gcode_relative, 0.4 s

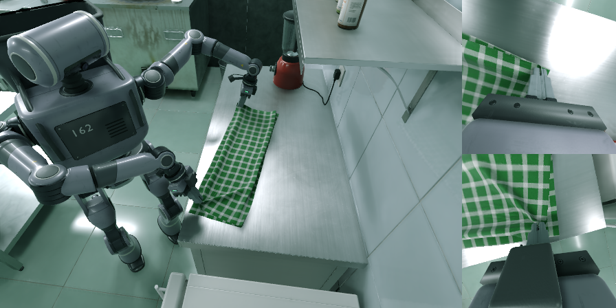R 457 167 937, 36 27 -89, 60 -80 0, 3. L 111 648 934, -19 -20 -96, -73 68 0, 2. Camera 939 -52 1704, -55 42 -72, 61 79 -1

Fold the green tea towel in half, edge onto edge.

T1 G91 G1 X2.1 Y2.2 Z-4.4 A0.0 B0.0 C0.0 S0.7
T2 G91 G1 X2.1 Y0.6 Z-4.7 A0.0 B0.1 C-0.4 S0.0
